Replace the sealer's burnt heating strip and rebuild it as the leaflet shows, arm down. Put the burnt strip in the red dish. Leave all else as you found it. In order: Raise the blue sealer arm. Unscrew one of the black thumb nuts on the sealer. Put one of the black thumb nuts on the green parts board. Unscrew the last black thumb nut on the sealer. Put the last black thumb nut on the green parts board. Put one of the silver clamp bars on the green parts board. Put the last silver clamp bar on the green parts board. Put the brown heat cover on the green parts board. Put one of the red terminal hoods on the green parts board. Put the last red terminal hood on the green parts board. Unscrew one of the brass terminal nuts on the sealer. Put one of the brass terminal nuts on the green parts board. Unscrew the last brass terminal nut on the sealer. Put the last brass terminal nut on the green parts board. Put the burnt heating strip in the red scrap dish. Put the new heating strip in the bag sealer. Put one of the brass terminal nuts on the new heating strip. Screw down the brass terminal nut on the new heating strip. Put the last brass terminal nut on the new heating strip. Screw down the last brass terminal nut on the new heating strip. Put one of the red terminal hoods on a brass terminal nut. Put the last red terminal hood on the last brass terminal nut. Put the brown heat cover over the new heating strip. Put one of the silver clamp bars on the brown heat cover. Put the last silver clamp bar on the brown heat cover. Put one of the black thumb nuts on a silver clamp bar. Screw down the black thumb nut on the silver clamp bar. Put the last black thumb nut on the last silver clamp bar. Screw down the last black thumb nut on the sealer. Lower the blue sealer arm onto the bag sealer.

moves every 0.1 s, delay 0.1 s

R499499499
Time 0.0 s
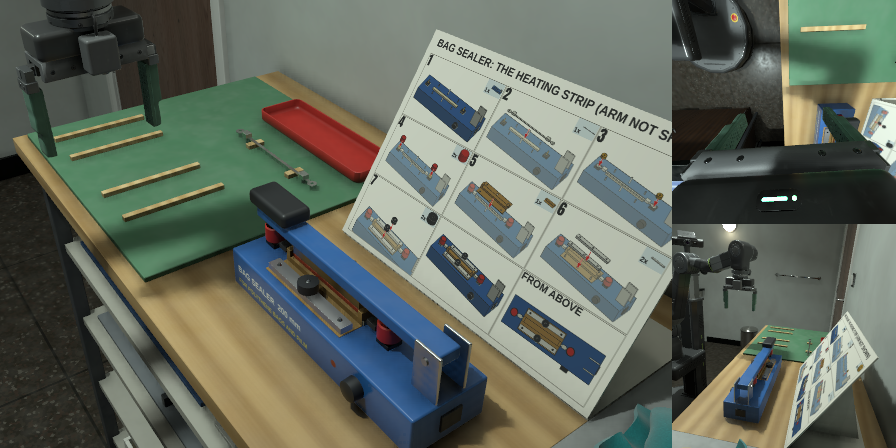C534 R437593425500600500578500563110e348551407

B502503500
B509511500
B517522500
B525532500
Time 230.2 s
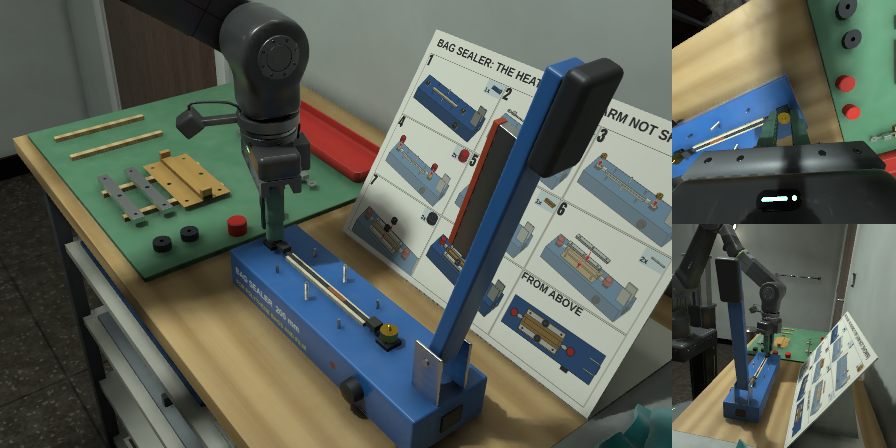C534 R482627429500600500453500588017e415506412

R501499500500448500500
R501499500501448500500
R500500500501448500500
R500500500501448499500
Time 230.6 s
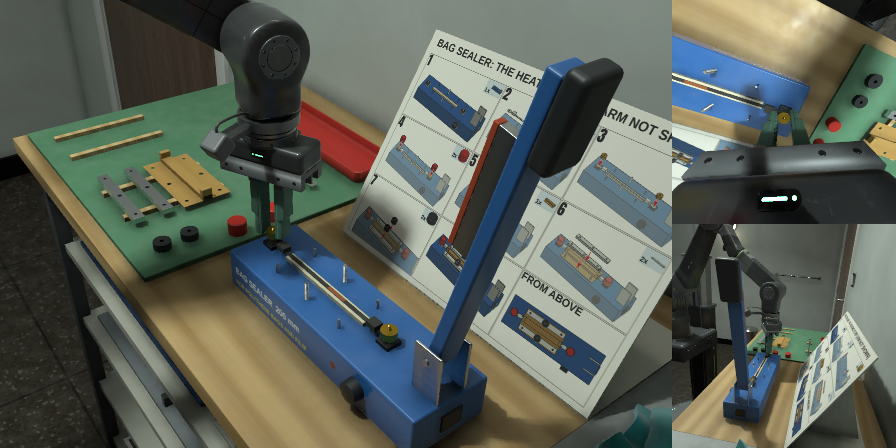C534 R482627429499600500405499531017e415506412

R500499500500448499500
R500499500500448499500
R500499500500448500500
R500499500501448500500
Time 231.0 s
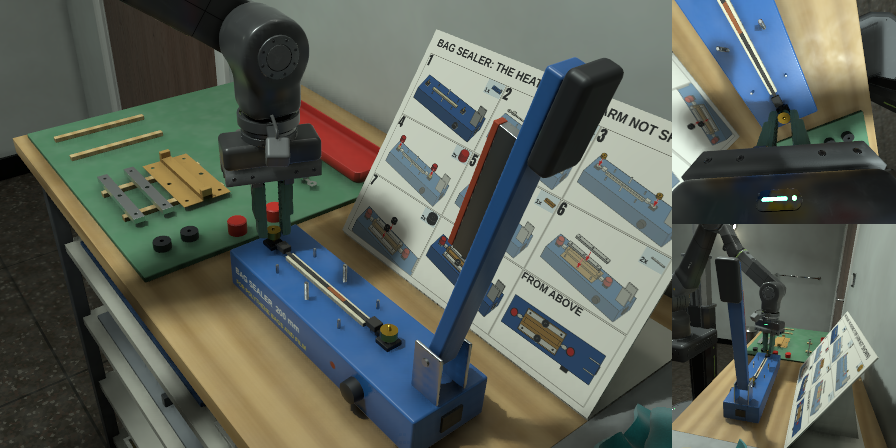C534 R482627429500600500410500455017e415506412

R499500500501448500500
R499500500500448500500
R499500500500448500500
R499499500500450500500
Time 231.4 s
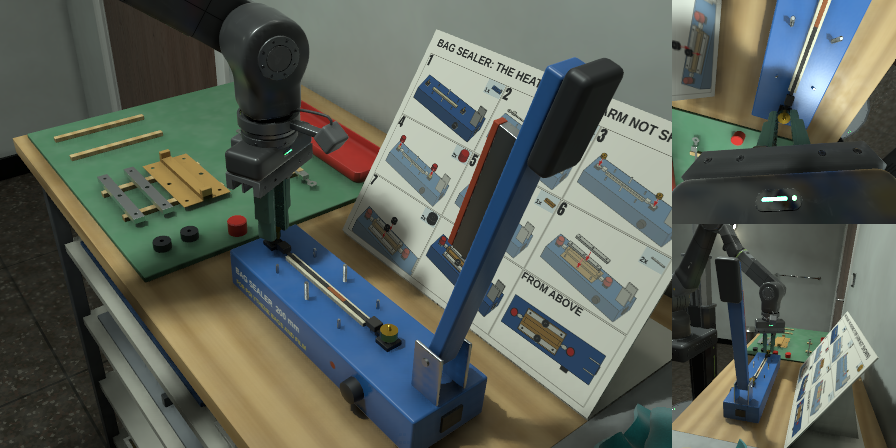C534 R482627429500600500467500406017e415506413

R499499499501461500500
R499499499500475500500
R499499499500486500500
R499499499500493500500
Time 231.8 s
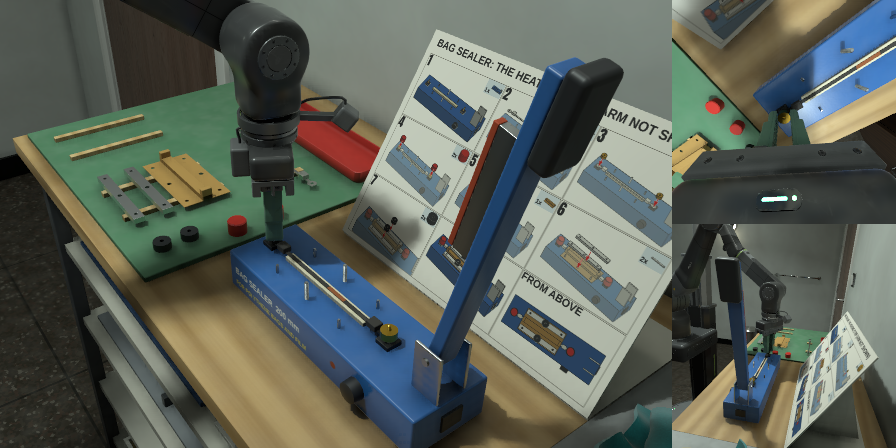C534 R482627429500600500517500401017e415506412

R499500499500497500500
hold
hold
hold
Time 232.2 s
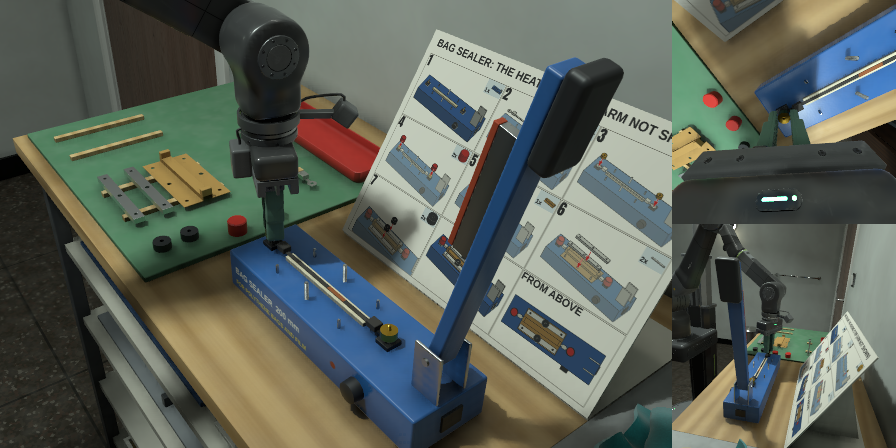C534 R482627429500600500521500402017e415506413

hold
R500496499
R500492499
R499490500
R499490500
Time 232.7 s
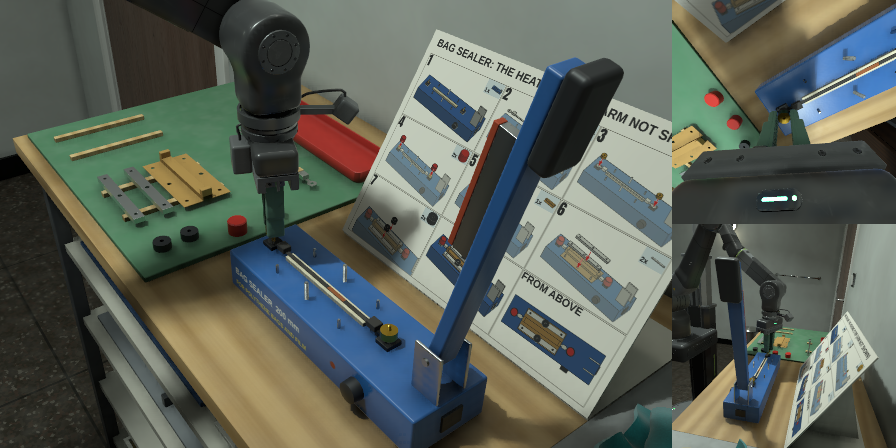C534 R482624429500600500521500402017e414505412

R500488500500501500500
R500487501500502500500
R498490503500506500500
R497494505500511500500
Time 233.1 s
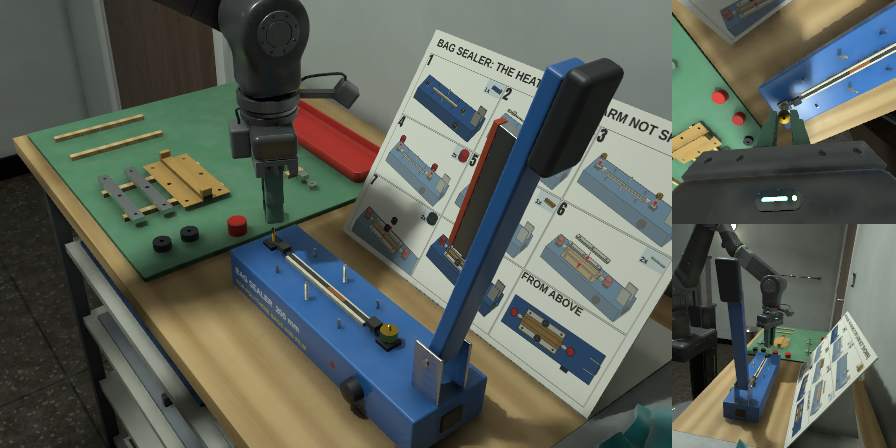C534 R482620430500600500517500401017e412504411

R497498507500515500500
R497500508501517500500
R496500508501518500500
R496500508500519500500
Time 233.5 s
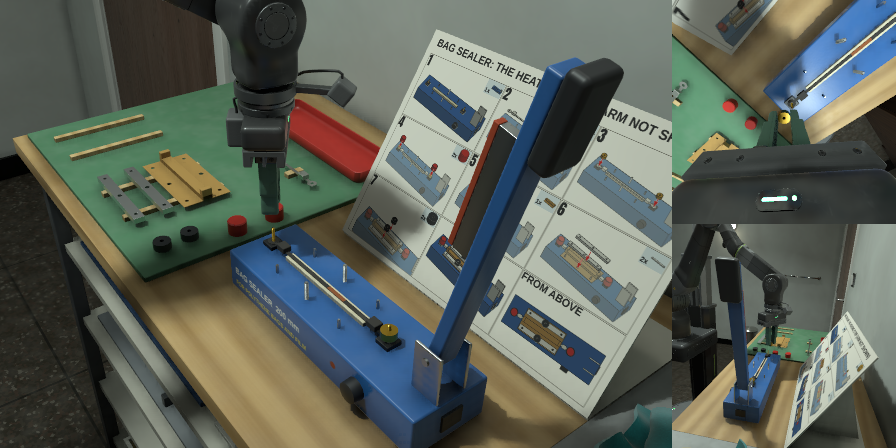C534 R481620434500600500492500400017e411503412

R496501509500519500500
R496501509500518500500
R496501508500518500500
R496501508500519500500
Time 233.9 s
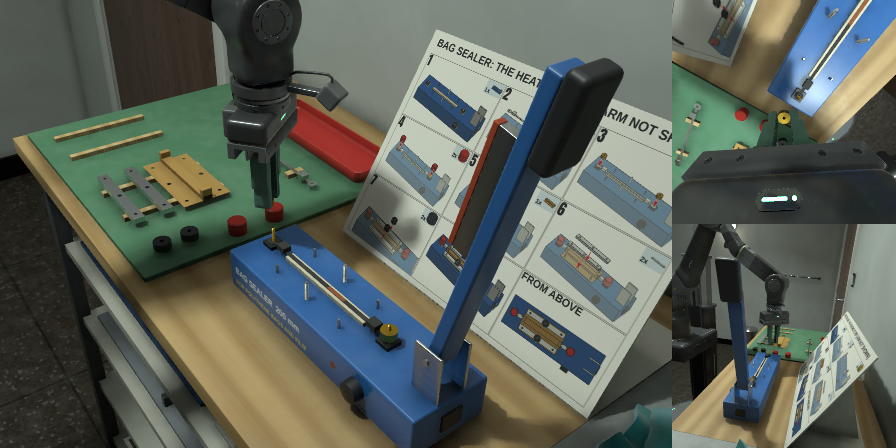C534 R479620438500600500465500406017e411504415

R496501509500519500500
R496500509500518500500
R496500509500518500500
R496500509500519500500
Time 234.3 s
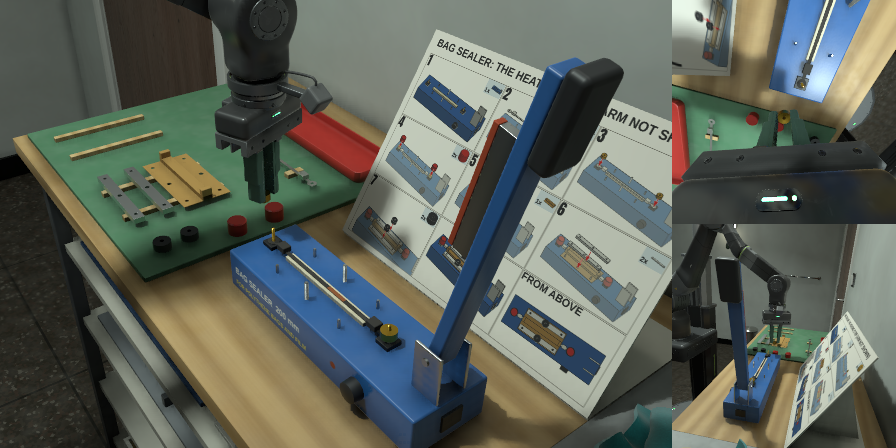C534 R478621442500600500441500419017e410504417

R496500509500519500500
R496500508500519500500
R496501508501518500500
R496501509501518500500
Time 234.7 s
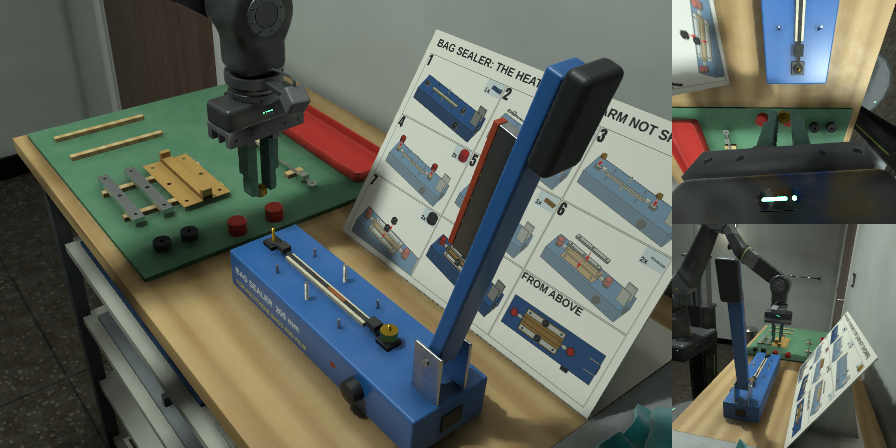C534 R477621446500600500421500439017e409505418

R496500509500519500500
R497500509500519500500
R497500509500518500500
R496501508500518500500
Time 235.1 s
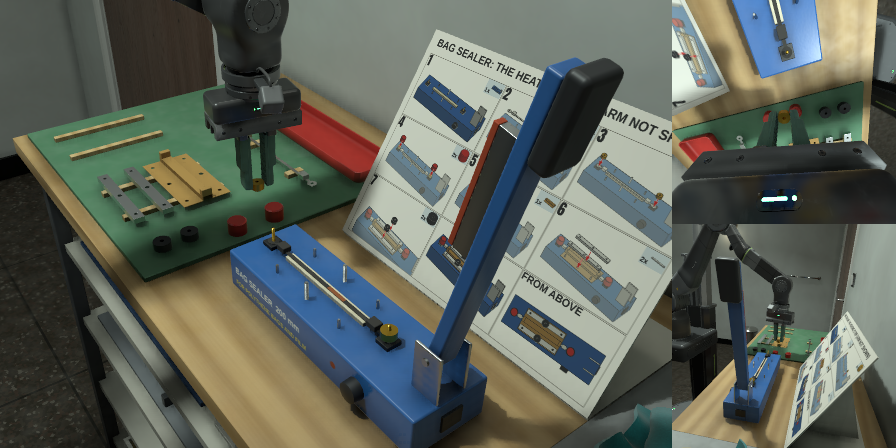C534 R475622450500600500407500464017e409505421

R496501508500519500500
R496501509500519500500
R496501509500518500500
R496501509500518500500
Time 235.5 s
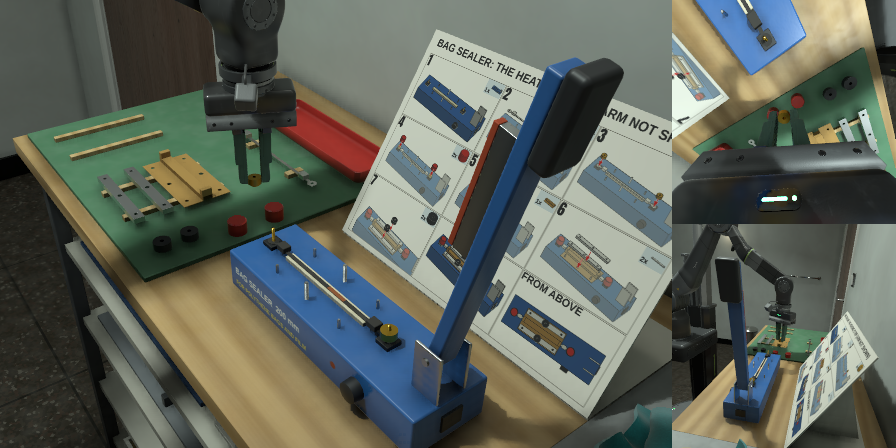C534 R474622455500600500400500491017e408506423

R496500508501519500500
R496500508501519500500
R496500508500518500500
R497501509500518500500
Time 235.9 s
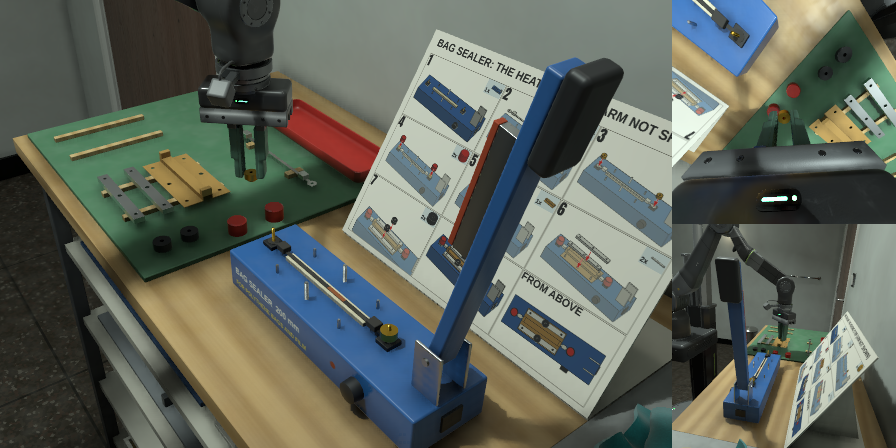C534 R472623459500600500402500519017e408506425

R497501509500519500500
R496501509500519500500
R496501508500518500500
R496501508500518500500
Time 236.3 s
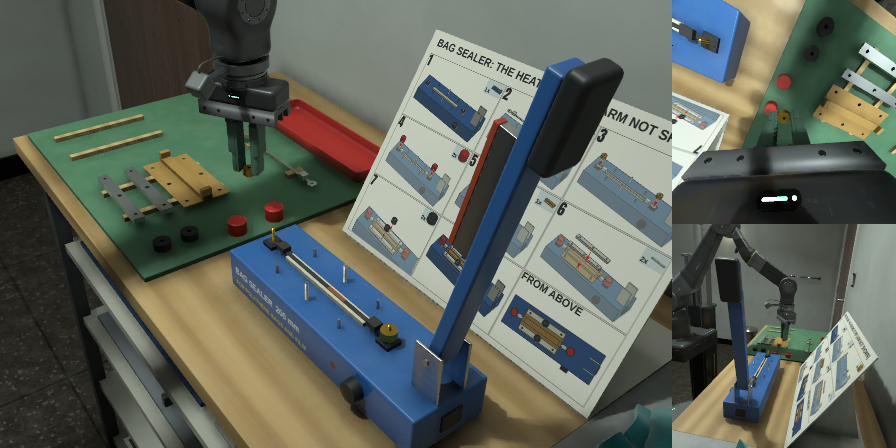C534 R471623463500600500411500545017e407507427

R496502508501519500500
R496504509501519500500
R497506508500518500500
R497508508500518500500
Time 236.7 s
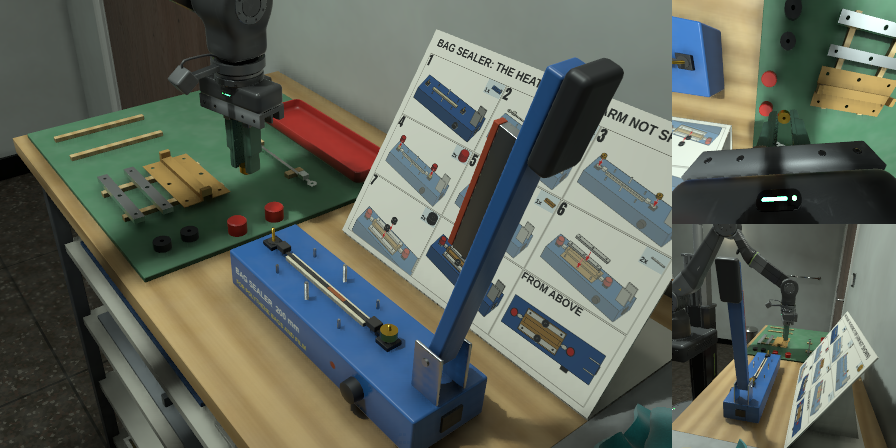C534 R470625467500600500427500568017e407509429

R497514507500517500500
R497520506500514500500
R498524504500508500500
R499525501
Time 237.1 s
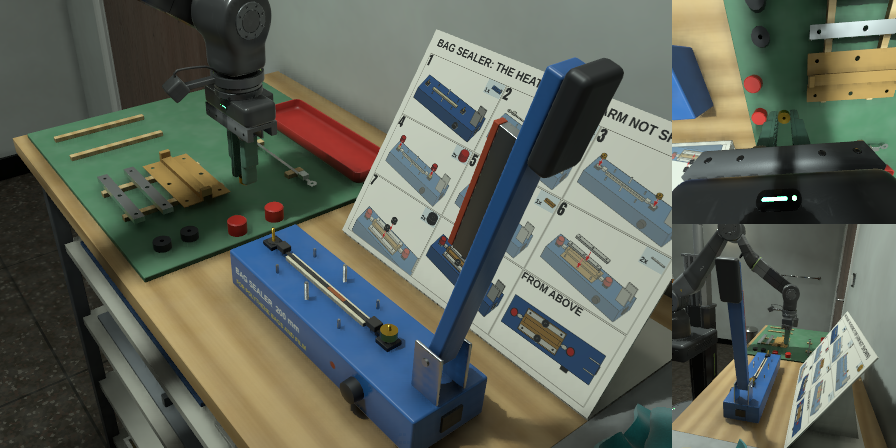C534 R469633470500600500442500581017e410513434

R500520499
R500513498
hold
hold
